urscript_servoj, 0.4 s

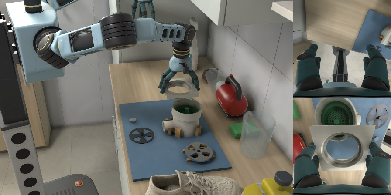R joints -46 129 35 94 -64 72 42, 498 -337 169, 0 1 -100, -96 28 0, 112, tips 19 -68 129, 19 69 129, -19 69 129, -19 -68 129. L joints 109 1 -77 58 -80 111 -29, 493 -23 346, 0 0 -100, 0 -100 0, 112, tips 19 66 131, 19 -66 131, -19 -66 131, -19 66 131. Torso joints 753. Camera -80 -1257 790, 37 77 -53, 90 -43 0
servoj([-0.8061, 2.2438, 0.6180, 1.6355, -1.1202, 1.2592, 0.7324]) # right
rq_move(0) # right
set_thumb([0.019, -0.068, 0.129]) # right
set_index([0.019, 0.069, 0.129]) # right
set_middle([-0.019, 0.069, 0.129]) # right
set_ring([-0.019, -0.068, 0.129]) # right
servoj([1.9003, 0.0152, -1.3452, 1.0108, -1.4014, 1.9335, -0.5067]) # left
rq_move(0) # left
set_thumb([0.019, 0.066, 0.131]) # left
set_index([0.019, -0.066, 0.131]) # left
set_middle([-0.019, -0.066, 0.131]) # left
set_ring([-0.019, 0.066, 0.131]) # left
set_torso([0.753])

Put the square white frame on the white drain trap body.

servoj([-0.8059, 2.1379, 0.5661, 1.5434, -1.1652, 1.2835, 0.5592]) # right
rq_move(12) # right
set_thumb([0.019, -0.053, 0.134]) # right
set_index([0.019, 0.045, 0.135]) # right
set_middle([-0.019, 0.045, 0.135]) # right
set_ring([-0.019, -0.044, 0.135]) # right
servoj([1.8978, 0.0192, -1.3460, 1.0155, -1.4020, 1.9320, -0.5065]) # left
set_torso([0.754])
